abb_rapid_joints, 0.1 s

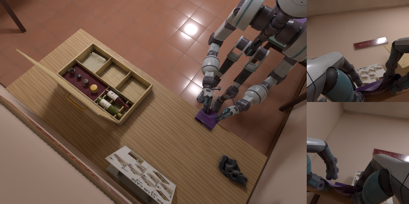R joints 5 12 -17 113 19 9 -2, 592 -40 829, 82 40 -42, 46 -1 89, 0, tips 21 43 155, 30 64 155, 5 64 155. L joints 6 12 -14 113 -25 8 44, 600 57 835, 79 -44 -42, -47 1 -88, 17, tips 22 -39 154, 30 -77 154, 6 -76 155. Torso joints 482. Base. Camera 1336 -141 2197, -37 -17 -91, -58 81 8
T_ROB_R: MoveAbsJ [5.1,11.7,-17.4,113.3,18.7,8.8,-1.9], vmax, fine, tool0;
T_ROB_R: g_MoveTo 0.4;
T_ROB_R: Set_thumb [21.2,43.2,154.8];
T_ROB_R: Set_index [29.7,63.9,155.2];
T_ROB_R: Set_middle [5.3,64.2,155.3];
T_ROB_L: MoveAbsJ [5.5,11.5,-13.5,113.4,-24.6,8.5,43.8], vmax, fine, tool0;
T_ROB_L: g_MoveTo 16.8;
T_ROB_L: Set_thumb [21.7,-39.4,153.6];
T_ROB_L: Set_index [29.8,-76.9,154.2];
T_ROB_L: Set_middle [5.9,-76.3,154.6];
Set_torso [482.1];
Set_base [0.0,0.0,0.0];

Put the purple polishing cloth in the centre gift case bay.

T_ROB_R: g_MoveTo 0.6;
T_ROB_R: Set_thumb [22.3,63.6,148.8];
T_ROB_R: Set_index [29.1,52.2,150.7];
T_ROB_R: Set_middle [6.6,57.4,152.2];
T_ROB_L: MoveAbsJ [5.4,11.5,-13.5,113.4,-24.6,8.7,43.8], vmax, fine, tool0;
T_ROB_L: g_MoveTo 10.4;
T_ROB_L: Set_thumb [21.7,-43.4,153.6];
T_ROB_L: Set_index [29.8,-75.9,155.2];
T_ROB_L: Set_middle [6.0,-73.3,154.6];
